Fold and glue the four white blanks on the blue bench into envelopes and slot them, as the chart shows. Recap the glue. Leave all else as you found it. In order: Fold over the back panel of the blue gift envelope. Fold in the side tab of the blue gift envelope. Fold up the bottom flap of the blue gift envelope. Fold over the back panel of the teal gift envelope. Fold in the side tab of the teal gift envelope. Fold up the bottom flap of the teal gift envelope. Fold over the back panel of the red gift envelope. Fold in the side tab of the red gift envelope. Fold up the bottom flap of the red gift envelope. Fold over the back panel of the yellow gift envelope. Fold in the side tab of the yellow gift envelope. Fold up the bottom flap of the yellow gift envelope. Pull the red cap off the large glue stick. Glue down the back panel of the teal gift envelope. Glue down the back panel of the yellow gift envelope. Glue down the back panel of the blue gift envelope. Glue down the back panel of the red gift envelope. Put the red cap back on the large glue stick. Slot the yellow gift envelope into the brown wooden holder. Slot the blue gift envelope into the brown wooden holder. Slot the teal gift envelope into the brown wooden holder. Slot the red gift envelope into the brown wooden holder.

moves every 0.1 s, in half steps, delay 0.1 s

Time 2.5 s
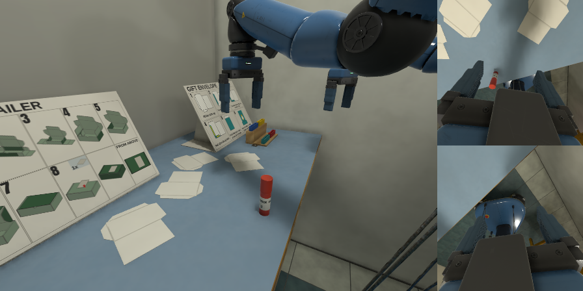C520 R606533431500600500589500547094e648493365 L516526395499600500588501547094e549490326

B530513455
B528512458
B526511461
B523510466
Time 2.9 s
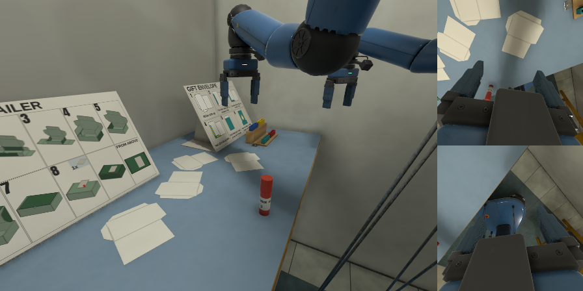C520 R611533440500600500594500534094e645493370 L517526417499600500594501535094e542490344

B519509470
B516508475
B514506480
B510504485
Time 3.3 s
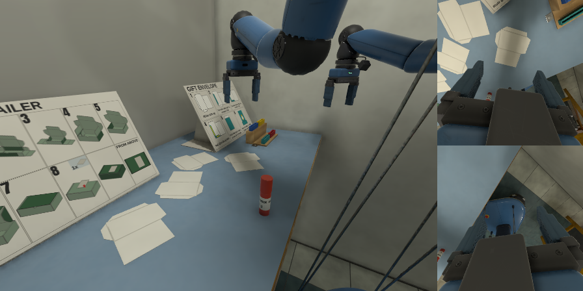C520 R615533445500600500596500528094e644493372 L520526429499600500596501528094e539490353

B506503490
B503502495
hold
hold
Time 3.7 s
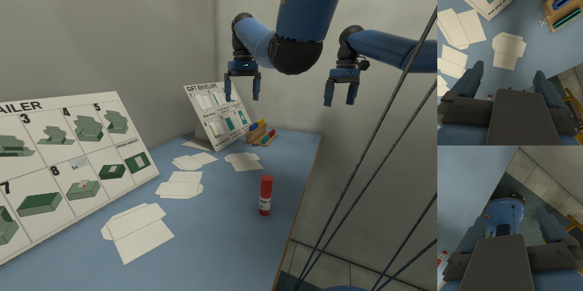C520 R616533447500600500597500525094e643493373 L521526433499600500597501526094e538490358

L500498498
hold
hold
R476520465497506516460 L497524493500476500482
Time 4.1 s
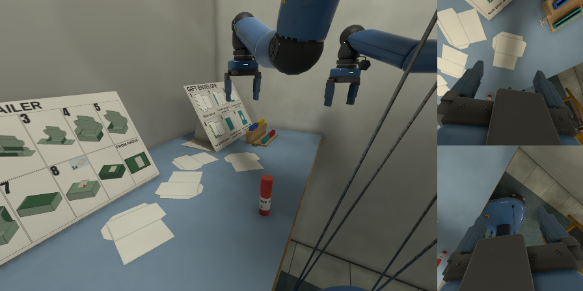C520 R616533447500600500597500525094e643493373 L521526433499600500597501526094e538490358

R453542426492512531460 L496550487500452500500
R448550411491512537460 L495558483500444500500
R445548412493512537500 L496558481500444500500
R445548412494514540500 L496558481500444500500
